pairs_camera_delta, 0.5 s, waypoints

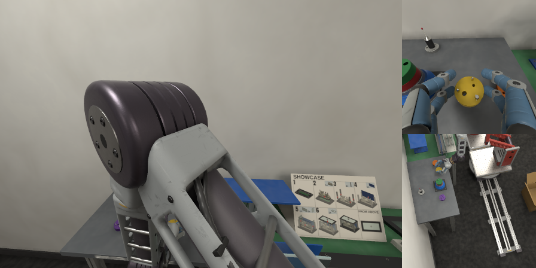R -123 384 582, 3 26 97, 100 2 -4, 45, tips 18 -31 146, 18 30 147, -18 34 147, -18 -34 147. Camera 1511, 0 -94 -34

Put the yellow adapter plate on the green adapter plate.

position x=-4 y=-22 z=-8 rotation rx=+0.0 ry=+2.9 rz=+1.0 grip=+4 thumb thumb_x=+0 thumb_y=-2 thumb_z=+0 index index_x=+0 index_y=+2 index_z=+0 middle middle_x=+0 middle_y=-13 middle_z=-3 ring ring_x=+0 ring_y=+13 ring_z=-4
